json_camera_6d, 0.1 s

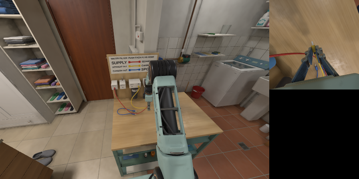R 135 176 855, 9 81 57, -13 58 -80, 13. Base. Head -9 35. Camera 743, 0 -81 -58
{"arm": {"position": [0.135, 0.176, 0.855], "rotation": [0.988, 0.003, -0.154, -0.128, 0.581, -0.804], "gripper": 0.013}, "base": [0.000, 0.000, 0.000], "head": [-0.151, 0.620]}

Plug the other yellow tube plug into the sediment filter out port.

{"arm": {"position": [0.139, 0.156, 0.842], "rotation": [0.993, -0.105, -0.062, 0.012, 0.588, -0.809], "gripper": 0.000}, "base": [0.000, 0.000, 0.000], "head": [-0.151, 0.618]}
